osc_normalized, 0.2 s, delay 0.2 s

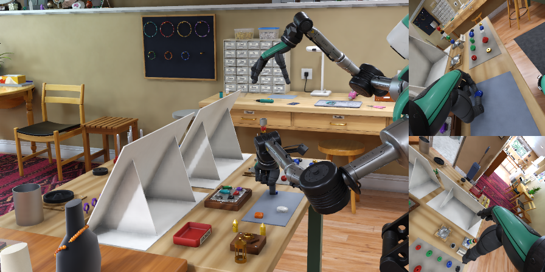R 539 -286 326, 0 0 -100, 100 0 0, 96, tips 15 -12 123, 21 106 124, 4 106 125, -13 107 122, -28 104 102. L 480 -51 4, 0 1 -100, -21 98 1, 4, tips 18 -32 106, 19 -60 108, 6 -44 69, -10 -40 62, -21 -40 56. Base. Camera 149 1463 583, 33 -91 -24, -94 -34 -3

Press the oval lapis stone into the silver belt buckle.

[0.000, 0.000, 0.000, 0.000, 0.000, 0.000, -1.00, 0.000, 0.000, 0.000, 0.000, 0.000, 0.000, 0.000, 0.000, 0.000, 0.000, 0.000, 0.000, 0.000, 0.000, 0.000, -0.003, 0.002, 0.027, 0.000, 0.000, 0.000, 1.00, 0.002, -0.019, -0.007, 0.002, 0.017, -0.009, 0.000, 0.000, -0.014, 0.000, -0.001, -0.009, -0.001, -0.003, -0.006, 0.000, 0.000, 0.000]
